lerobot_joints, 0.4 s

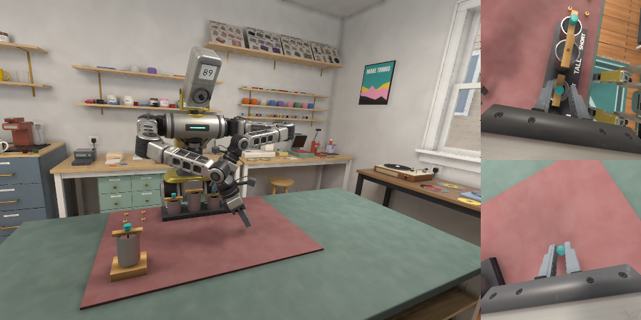R joints 81 5 -97 56 -79 52 -29, 563 78 886, 13 48 -87, 96 -27 0, 16. L joints 92 39 -99 117 -84 53 -15, 371 14 958, -1 -50 -87, -100 1 0, 30. Torso joints 419. Base. Camera 1201 -246 1269, -89 40 -22, 40 92 6
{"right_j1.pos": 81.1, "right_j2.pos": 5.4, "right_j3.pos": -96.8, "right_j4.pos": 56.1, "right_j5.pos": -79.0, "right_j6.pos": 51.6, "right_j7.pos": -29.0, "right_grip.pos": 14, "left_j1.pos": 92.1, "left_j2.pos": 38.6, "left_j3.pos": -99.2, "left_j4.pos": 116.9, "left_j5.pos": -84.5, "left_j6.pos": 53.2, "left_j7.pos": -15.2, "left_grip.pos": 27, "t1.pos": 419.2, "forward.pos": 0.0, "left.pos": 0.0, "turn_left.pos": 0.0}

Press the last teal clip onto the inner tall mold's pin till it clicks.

{"right_j1.pos": 92.8, "right_j2.pos": 14.8, "right_j3.pos": -96.3, "right_j4.pos": 73.8, "right_j5.pos": -76.5, "right_j6.pos": 56.6, "right_j7.pos": -18.8, "right_grip.pos": 0, "left_j1.pos": 99.5, "left_j2.pos": 48.0, "left_j3.pos": -92.3, "left_j4.pos": 118.8, "left_j5.pos": -71.2, "left_j6.pos": 60.7, "left_j7.pos": -20.8, "left_grip.pos": 31, "t1.pos": 419.1, "forward.pos": 0.0, "left.pos": 0.0, "turn_left.pos": 0.0}
